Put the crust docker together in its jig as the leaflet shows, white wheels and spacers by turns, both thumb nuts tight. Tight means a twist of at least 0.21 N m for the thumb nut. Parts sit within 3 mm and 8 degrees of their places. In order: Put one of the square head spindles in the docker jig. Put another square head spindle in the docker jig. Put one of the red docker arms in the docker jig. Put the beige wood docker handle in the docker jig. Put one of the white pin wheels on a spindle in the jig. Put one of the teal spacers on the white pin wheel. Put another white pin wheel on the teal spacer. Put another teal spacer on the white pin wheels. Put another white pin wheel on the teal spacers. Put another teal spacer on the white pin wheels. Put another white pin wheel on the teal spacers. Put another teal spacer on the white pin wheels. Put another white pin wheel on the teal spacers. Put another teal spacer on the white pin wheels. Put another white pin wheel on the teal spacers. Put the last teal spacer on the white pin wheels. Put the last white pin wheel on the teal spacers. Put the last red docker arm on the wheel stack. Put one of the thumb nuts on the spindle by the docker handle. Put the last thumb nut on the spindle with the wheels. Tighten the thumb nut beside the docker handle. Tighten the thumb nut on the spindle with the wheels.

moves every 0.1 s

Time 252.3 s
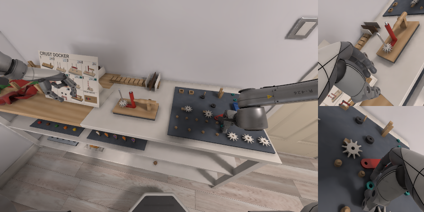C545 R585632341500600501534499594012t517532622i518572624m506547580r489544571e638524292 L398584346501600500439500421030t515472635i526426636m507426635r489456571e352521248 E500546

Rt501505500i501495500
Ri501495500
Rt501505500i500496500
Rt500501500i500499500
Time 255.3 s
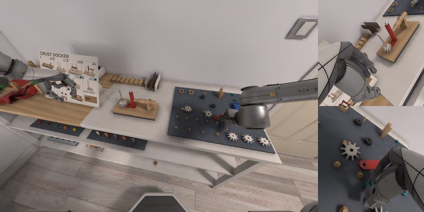C545 R585630341500600500534500594004t517537622i519566623m507549568r489546561e639523290 L398584346501600500439500421030t515472635i526426636m507426635r489456571e352521248 E500546

R501494500t500505498
R501495500t500505498
R500497499t500506498
Rt500506498
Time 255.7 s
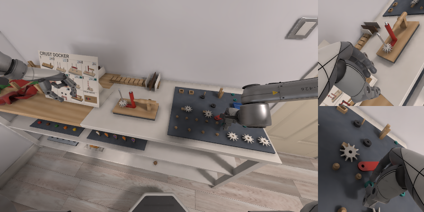C545 R585628341500600500534500594004t518537622i519566623m507549568r489546561e639522289 L398584346501600500439500421030t515472635i526426636m507426635r489456571e352521248 E500546

Rt500505498
Rt500505498
Rt500505498
R500497499t500505498
R499493500t500505498
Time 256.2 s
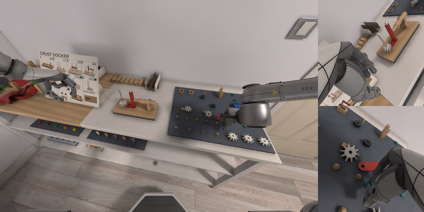C545 R585627341500600500534500594004t518537622i518566623m507549568r489546561e639522289 L398584346500600500439500421030t515472635i526426636m507426635r489456571e352521248 E500546

R498486500t499505498e498491498
R496481501t499505498
R494475501t499505498
R493470501t499505498
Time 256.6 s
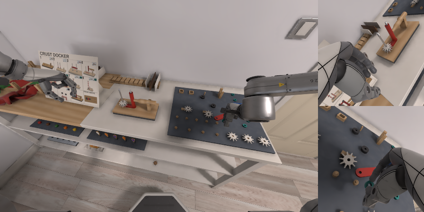C545 R583619342500600500534499594004t518537622i519566623m507549568r489546561e639518287 L398584346501600500439500421030t515472635i526426636m507426635r489456571e352521248 E500546

R490463502t499505498
R486458503t499505498
R480457505t499505498
R473458507t499505498e484478509
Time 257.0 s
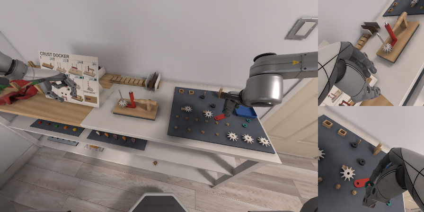C545 R576602344500600501534499594004t518537622i519566623m507549568r489546561e638512284 L398584346500600500439500421030t515472635i526426636m507426635r489456571e352521248 E500546

R466462509t499505499
R460468510499499500500t499505499
R456476511497499501500t499505498
R453484512496498502500t499506498i501495499
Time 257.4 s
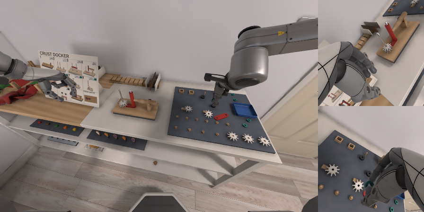C545 R559589348500600498534502594004t518537622i519565623m507549568r489546561e627503293 L398584346500600500439500421030t515472635i526426636m507426635r489456571e352520248 E500546

R451492513497498503500t499506498e461489537
R450497513498498503500t499506498
R450499512498498502500t499506498i501495498
R450500512498498502500t499506498
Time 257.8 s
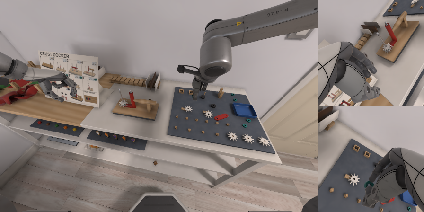C545 R538588353498600494531507595003t517537622i519565624m507549568r489546561e610500308 L398584346500600500439500421030t515472635i526426636m507426635r489456571e352521248 E500546

R450499512498498502500t499506498e457499529
R451499512498498502500t499506498
R451498512498498502500t499506498
R451499512498498502500t499506498
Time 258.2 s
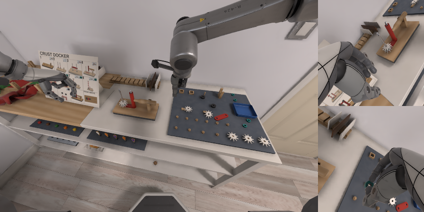C545 R516588358496599490528511595003t517537623i519565623m507549568r489546561e591500319 L399584346500600500439500421030t515472635i526426636m507426635r489456571e352521248 E500546

R451500513498498502500t499506498e457506519
R451500513498499502500t499506498
R451499513499499503500t499506498
R451499512499498503500t499506497
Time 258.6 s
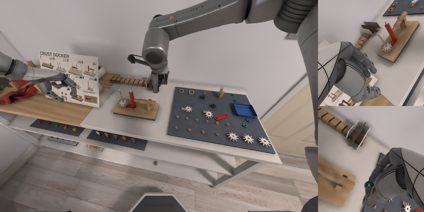C545 R495588363494599486526515595003t517537623i519565623m507549568r489546561e573503326 L399584346500600500439500421030t515472635i526426636m507426635r489456571e353521248 E500546

R452500513499498502500t499506497
R452500514498499502500t499506497
R451499514498499502500t499506498
R450499514499498502500t499506498
